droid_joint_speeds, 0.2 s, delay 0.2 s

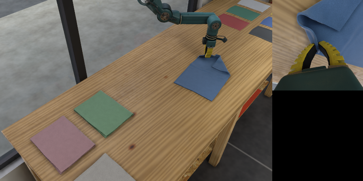R joints -44 -37 69 56 -1 -88 3, 266 173 39, 1 -1 -100, 67 -74 1, 6. Torso joints 496. Base. Camera 834 -1114 1026, -49 52 -70, 74 68 -1

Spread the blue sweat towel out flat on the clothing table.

[-0.29, 0.10, -0.14, -0.11, 0.02, 0.15, 0.29, 0.92, 0.000, 0.000, 0.000, 0.00]
